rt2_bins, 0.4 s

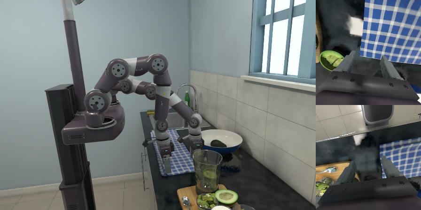R 345 -186 991, 7 0 -100, 0 100 0, 75. L 518 -105 961, -1 1 -100, 0 100 1, 74. Camera 213 -1038 1513, 12 96 -24, 99 -14 -6

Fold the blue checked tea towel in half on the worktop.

0 128 128 128 128 128 128 52 130 125 104 128 129 128 54
